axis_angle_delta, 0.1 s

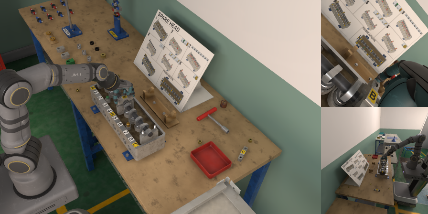R 482 101 159, -1 0 -100, 100 1 -1, 44, tips 13 2 105, 13 78 106, 5 38 53. Base. Camera 67 -782 1101, 39 58 -72, 84 -54 2

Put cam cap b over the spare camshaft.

position: -0.1 0.0 -0.6; gripper: 2.9; thumb: 0.1 2.0 -0.1; index: 0.1 -1.9 0.0; middle: 0.0 0.0 0.1
base: 0.0 0.0 0.0
